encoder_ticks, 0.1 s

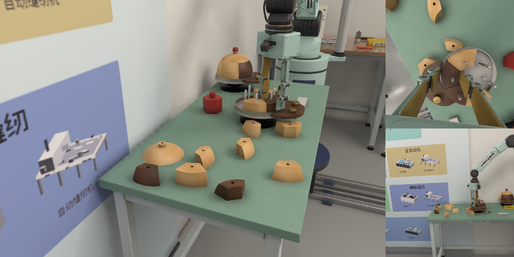R joints 18 40 94 0 46 29, 815 -252 105, 0 0 -100, -73 -68 0, 60. Torso joints 41. Base. Camera 1923 -397 512, -90 -12 -43, -12 99 -2
2250,2504,3116,2045,2569,2382,60,41,0,0,2048

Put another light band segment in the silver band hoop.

2250,2498,3113,2046,2578,2382,67,41,0,0,2048
